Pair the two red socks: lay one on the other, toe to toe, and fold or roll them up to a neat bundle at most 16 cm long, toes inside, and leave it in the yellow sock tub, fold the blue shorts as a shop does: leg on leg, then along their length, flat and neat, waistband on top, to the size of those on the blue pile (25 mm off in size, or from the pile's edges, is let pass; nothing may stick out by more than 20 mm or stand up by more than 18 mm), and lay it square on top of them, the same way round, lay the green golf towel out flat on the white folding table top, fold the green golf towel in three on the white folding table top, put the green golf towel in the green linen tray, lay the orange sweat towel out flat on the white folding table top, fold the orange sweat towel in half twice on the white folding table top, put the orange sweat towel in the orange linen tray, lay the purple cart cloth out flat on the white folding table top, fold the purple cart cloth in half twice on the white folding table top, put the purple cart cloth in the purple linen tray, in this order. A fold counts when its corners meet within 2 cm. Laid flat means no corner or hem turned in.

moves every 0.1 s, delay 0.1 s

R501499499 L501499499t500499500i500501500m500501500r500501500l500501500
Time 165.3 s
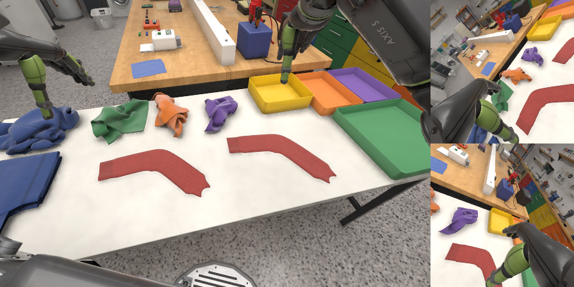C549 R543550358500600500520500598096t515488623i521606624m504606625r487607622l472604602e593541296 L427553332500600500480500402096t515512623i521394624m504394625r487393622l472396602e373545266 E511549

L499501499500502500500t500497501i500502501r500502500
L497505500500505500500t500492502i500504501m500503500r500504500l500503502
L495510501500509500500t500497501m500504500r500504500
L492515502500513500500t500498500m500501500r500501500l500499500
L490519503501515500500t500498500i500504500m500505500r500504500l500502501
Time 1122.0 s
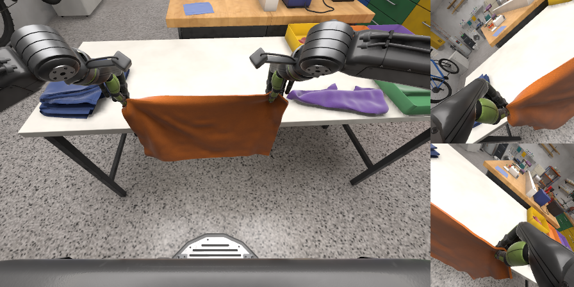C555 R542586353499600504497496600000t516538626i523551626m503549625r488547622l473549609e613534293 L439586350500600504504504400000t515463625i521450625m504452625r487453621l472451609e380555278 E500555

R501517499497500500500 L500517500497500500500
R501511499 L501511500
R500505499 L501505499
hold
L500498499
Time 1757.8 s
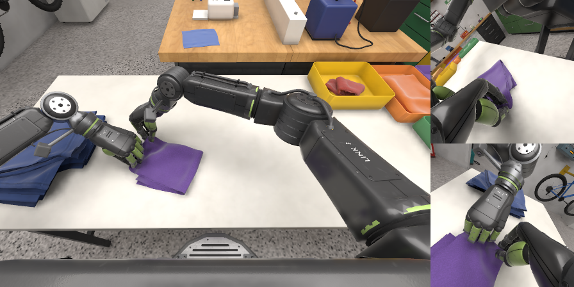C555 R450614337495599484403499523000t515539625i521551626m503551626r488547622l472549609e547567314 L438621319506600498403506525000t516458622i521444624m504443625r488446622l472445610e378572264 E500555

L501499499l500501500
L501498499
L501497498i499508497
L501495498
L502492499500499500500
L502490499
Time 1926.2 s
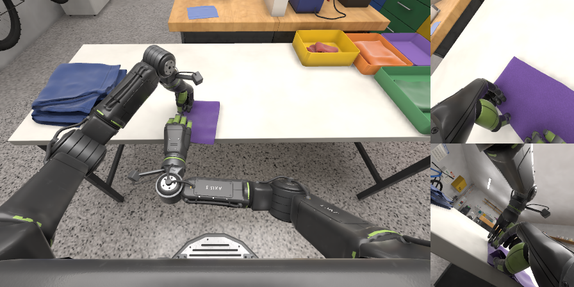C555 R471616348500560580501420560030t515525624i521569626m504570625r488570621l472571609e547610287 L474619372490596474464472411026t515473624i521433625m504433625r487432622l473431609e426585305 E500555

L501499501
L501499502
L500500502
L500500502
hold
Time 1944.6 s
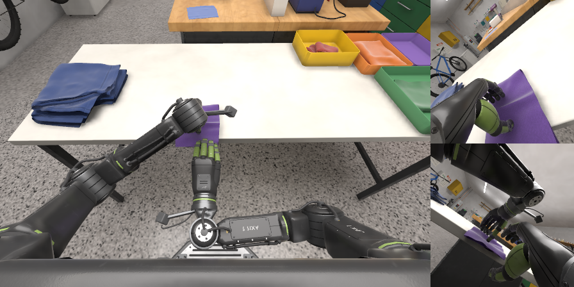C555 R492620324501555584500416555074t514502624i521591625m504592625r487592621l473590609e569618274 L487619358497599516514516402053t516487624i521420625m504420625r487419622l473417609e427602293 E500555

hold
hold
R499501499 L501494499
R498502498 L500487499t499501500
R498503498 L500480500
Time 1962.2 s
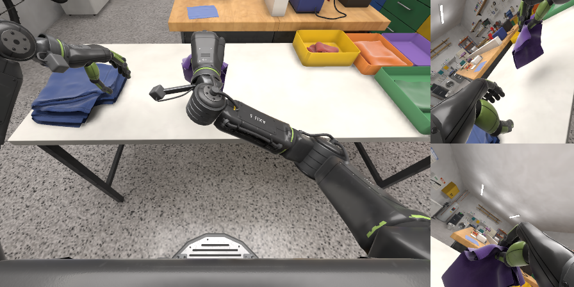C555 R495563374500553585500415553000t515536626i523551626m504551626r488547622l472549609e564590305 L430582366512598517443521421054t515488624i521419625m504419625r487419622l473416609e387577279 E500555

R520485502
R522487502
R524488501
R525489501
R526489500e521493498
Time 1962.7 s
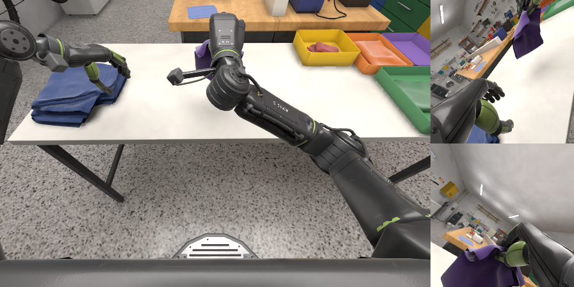C555 R506556376500553585500415553000t515536626i523551626m504551626r488547622l472549609e573586306 L430582366513598517443521421054t515488624i521419625m504419625r487419622l473416609e387577279 E500555

R527490499
R527491499
R527493500
R528493500
R528494500
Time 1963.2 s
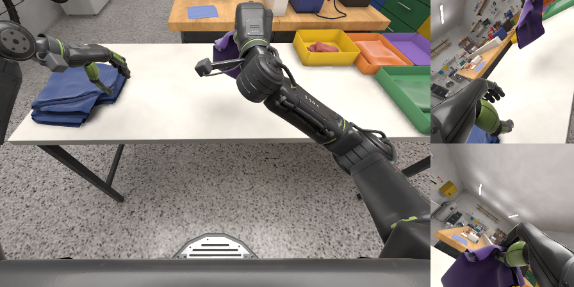C555 R520551376500553585500415553000t515536626i523551626m504551626r488547622l472549609e585584303 L430582366512598517443521421054t515488624i521419625m504419625r487419622l473416609e387577279 E500555

R527495499e523494491
R527496499
R527496499
R527497499
R527498499
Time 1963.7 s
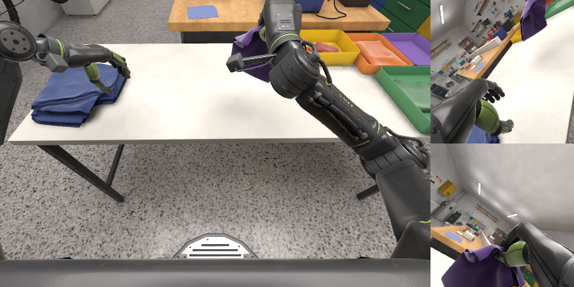C555 R534549377500553585500415553000t515536626i523551626m504551626r488547622l472549609e597582297 L430582366512598517443521421054t515488624i521419625m504419625r487419622l473416609e387577278 E500555

R527498499
R524498499
R520498499e516493490
R514498499
R509498499
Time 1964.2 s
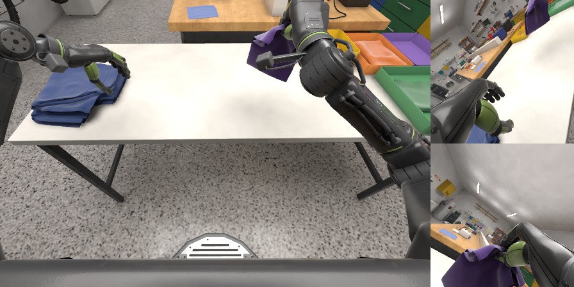C555 R547549377500553585500415553000t515536626i523551626m504551626r488547622l472549609e608580290 L430582366512598517443521421054t515488624i521419625m504419625r487419622l473416609e387577279 E500555

R505499499
hold
hold
hold
B500499500
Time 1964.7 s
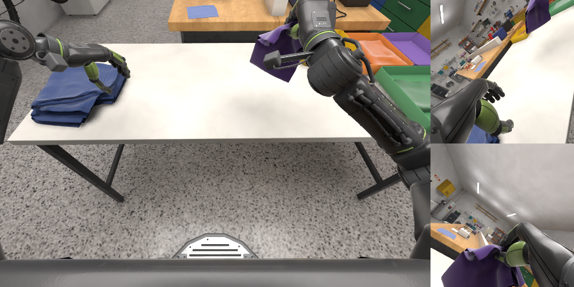C555 R549549377500553585500415553000t515536626i523551626m504551626r488547622l472549609e610579289 L430582366512598517443521421054t515488624i521419625m504419625r487419622l473416609e387577279 E500555

B502495500
B504489500
B506483500
B507477500
B509472500
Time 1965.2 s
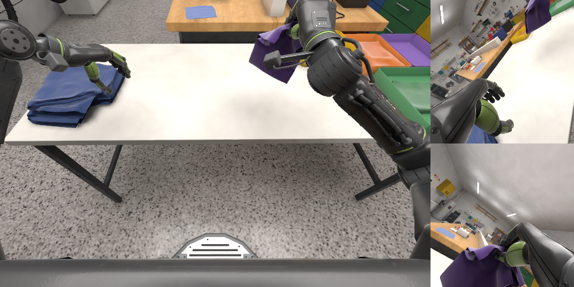C555 R550548377500553585500415553000t515536626i523551626m504551626r488547622l472549609e611579289 L430582366513598517443521421054t515488624i521419625m504419625r487419622l473416609e388577279 E500555

B511467500
B513462500
B515457500
B516453500
B517449500
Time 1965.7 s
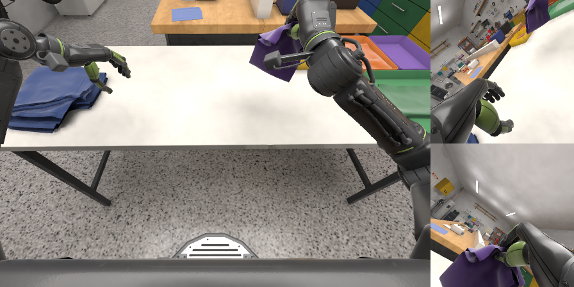C555 R550548377500553585500415553000t515536626i523551626m504551626r488547622l472549609e610579289 L430582366513598517443521421054t515488624i521419625m504419625r487419622l473416609e387577279 E500555

R502499499500500500500 B519445500
B520442499
B520439499
B521436500
R501498498 B523434500
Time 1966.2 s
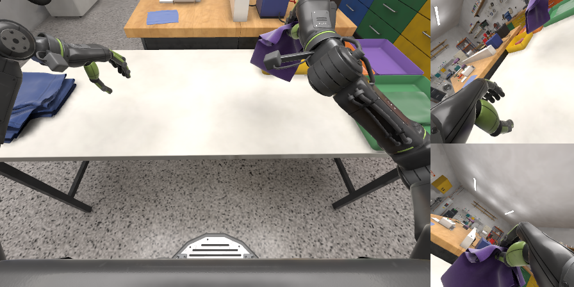C555 R550549377500553585500415553000t515536626i523551626m504551626r488547622l472549609e610579289 L430582366513598517442521421054t515488624i521419625m504419625r487419622l473416609e387577279 E500555

B523433500
B523432500
B523431500
B523431500
B524431500
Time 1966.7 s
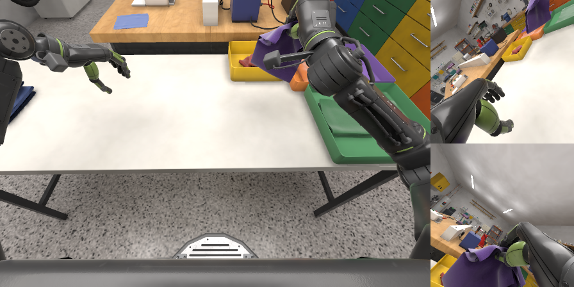C555 R549548377500553585500415553000t515536626i523551626m504551626r488547622l472549609e610579289 L430582366512598517442521421054t515488624i521419625m504419625r487419622l473416609e387577279 E500555

B523433500
B522434500
B522435500
B522437499
B520440499
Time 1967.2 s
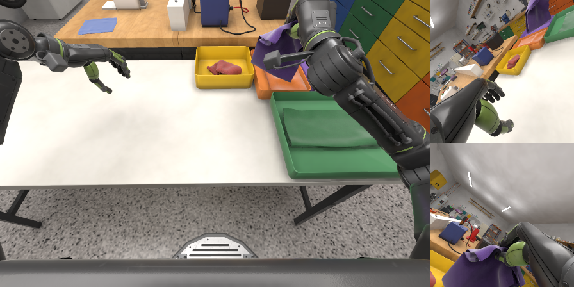C555 R549548377500553585500415553000t515536626i523551626m504551626r488547622l472549609e610579289 L430582366512598517442521421054t515488624i521419625m504419625r487419622l473416609e387577279 E500555

B519443500
B518447500
B517451500
B515455500
B514459500
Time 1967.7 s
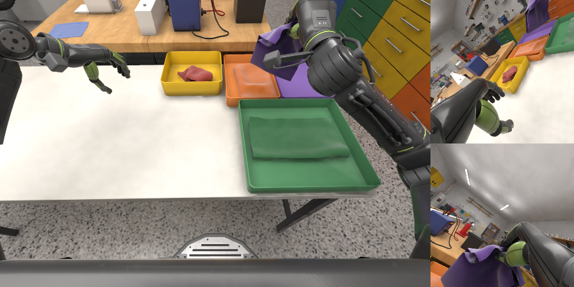C555 R549548377500553585500415553000t515536626i523551626m504551626r488547622l472549609e609579289 L430582365512598517442521421054t515488624i521419625m504419625r487419622l473416609e386577279 E500555

B512464500
B510469500
B509475500
B507480500
B505486500
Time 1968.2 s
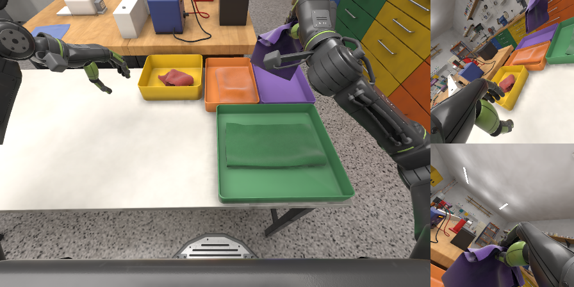C555 R549549377500553585500415553000t515536626i523551626m504551626r488547622l472549609e609579289 L429582365512598517442521421054t515488624i521419625m504419625r487419622l473416609e386577278 E500555

B503492500
hold
hold
hold
hold
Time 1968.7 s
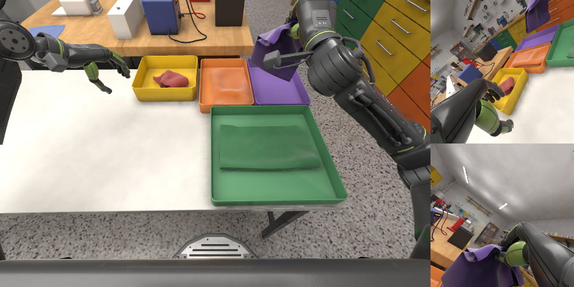C555 R549548377500553585500415553000t515536626i523551626m504551626r488547622l472549609e610579289 L430582365512598517443521421054t515488624i521419625m504419625r487419622l473416609e387577279 E500555

hold
hold
hold
hold
hold
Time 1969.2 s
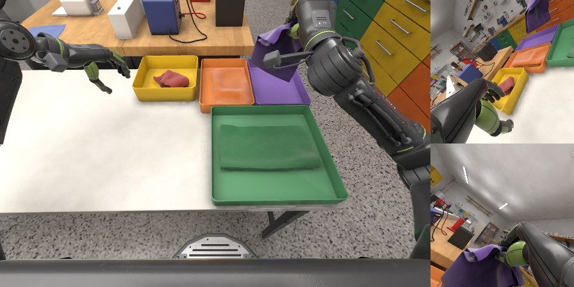C555 R549548377500553585500415553000t515536626i523551626m504551626r488547622l472549609e610579289 L430582366512598517442521421054t515488624i521419625m504419625r487419622l473416609e387577279 E500555

hold
hold
hold
hold
R502499502499500500500
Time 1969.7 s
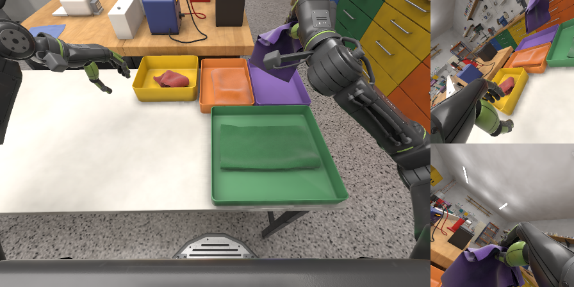C555 R549548377500553585500415553000t515536626i523551626m504551626r488547622l472549609e610579289 L430582366512598517442521421054t515488624i521419625m504419625r487419622l473416609e387577279 E500555

R504499506498500500500
R505499510497500500500
R506500513496500500500
R507500515496499500500
R508500516495499500500
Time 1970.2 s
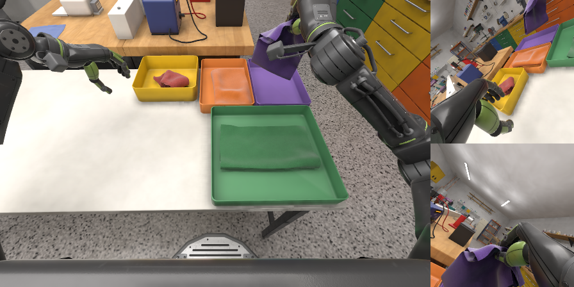C555 R552549382500558582500418558000t515536626i523551626m504551626r488547622l472549609e609577290 L430582366512598517443521421054t515488624i521419625m504419625r487419622l473416609e387577279 E500555

R508500516495500500500
R507500515495500500500
R507501516494500500500
R508500517494500500500
R507500517494500500500
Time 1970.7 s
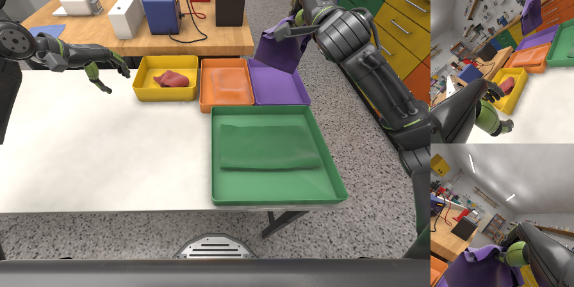C555 R556550392500566575499425566000t515536626i523551626m504551626r488547622l472549609e608573294 L430582366512598517443521421054t515488624i521419625m504419625r487419622l473416609e387577279 E500555

R507501516494500500500
R506501516494500500500e495489508
R507502517494500500500e495488509
R507501517494500500500
R506502517493500500500
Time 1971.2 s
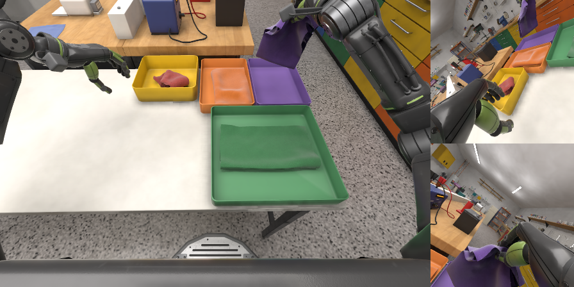C555 R559552402500576565499435576000t515536626i523551626m504551626r488547622l472549609e604566299 L430582365512598516443521421054t515488624i521419625m504419625r487419622l473416609e387577279 E500555

R505501517493500500500
R505503516493500500500
R504504516493500500500
R504505516494500500500
R504505516494500500500
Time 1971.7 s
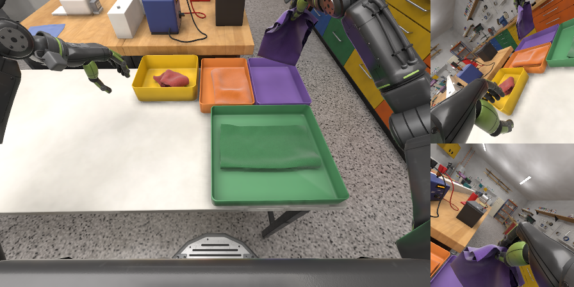C555 R561554411499583555499445583000t515536626i523551626m504551626r488547622l472549609e599561304 L430581365512598517443521421054t515488624i521419625m504419625r487419622l473416609e387577279 E500555

R503506515494500500500
R502506513495500500500
R502505511496501500500
R501504507497501500500
R501502504498500500500
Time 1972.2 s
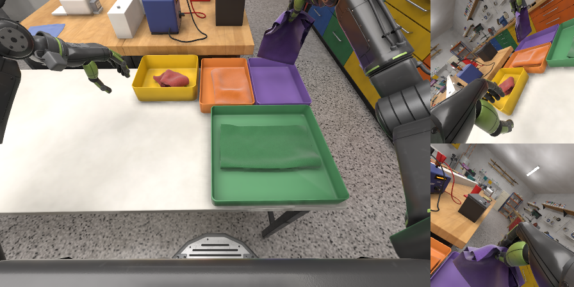C555 R563558418500589546499454589000t515536626i523551626m504551626r488547622l472549609e591557309 L430581365512598517443521421054t515488624i521419625m504419625r487419622l473416609e387577278 E500555

hold
hold
R500499499
hold
hold
hold
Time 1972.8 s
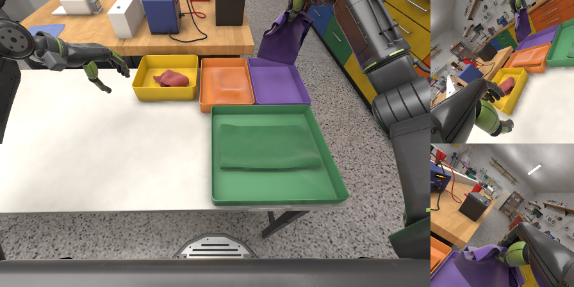C555 R563559419499589545499455589000t515536626i523551626m504551626r488547622l472549609e590556310 L430581365512598517443521421054t515488624i521419625m504419625r487419622l473416609e387577278 E500555

hold
hold
hold
hold
hold
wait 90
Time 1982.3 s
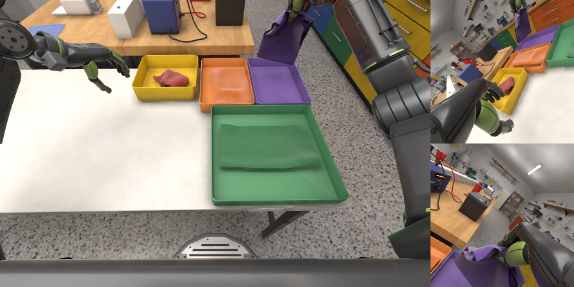C555 R563559419499589545499455589000t515536626i523551626m504551626r488547622l472549609e590556310 L430581365512598517443521421054t515488624i521419625m504419625r487419622l473416609e387577278 E500555

R501500499501499500500
R502502501501498500500
R503504502502497500500
R502504503503496500500
R503506504503495500500
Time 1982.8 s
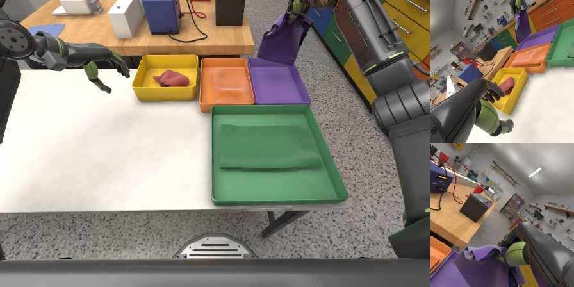C555 R563560420498588547496453588000t515536626i523551626m504551626r488547622l472549609e590557309 L430581365512598517443521421054t515488624i521419625m504419625r487419622l473416609e387577279 E500555

R503507504503495501500
R503507504503495501500
R503507504503495500500
R503507504504495500500
R503508504504495501500
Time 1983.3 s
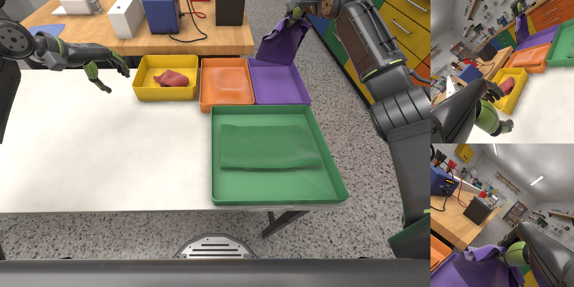C555 R564565424493585552488448584000t515536626i523551626m504551626r488547622l472549609e591559309 L430581365512598517443521421054t515488624i521419625m504419625r487419622l473416609e387577278 E500555

R503508504503495501500
R503508504503495501500
R502508504503494501500
R502508504503494501500
R502508505504495500500
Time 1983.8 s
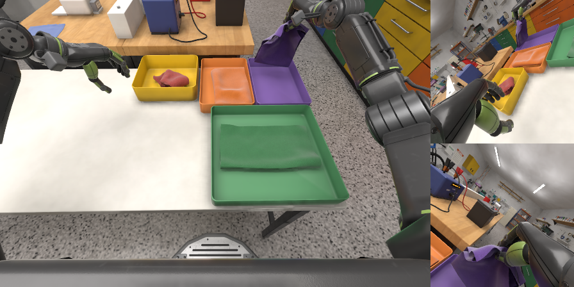C555 R565570427486582555480443580000t515536626i523551626m504551626r488547622l472549609e590562309 L430581365512598517443521421054t515488624i521419625m504419625r487419622l473416609e387577278 E500555

R502508505504495501500
R502509504503495501500
R502509504503496501500
R502509503503497501500
R502509503503497501500
